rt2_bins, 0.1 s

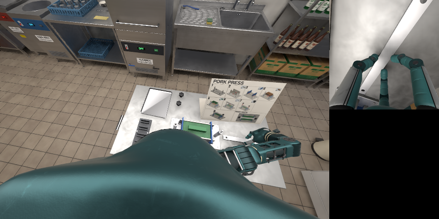R 345 -498 21, 1 0 -100, -100 -1 -1, 36, tips 0 -25 160, 23 14 152, -23 13 152. Base. Camera 94 13 741, 47 8 -88, 17 -99 0

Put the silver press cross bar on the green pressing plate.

0 128 128 128 128 128 128 195 128 125 129 128 128 128 128 128 128 128 128 128
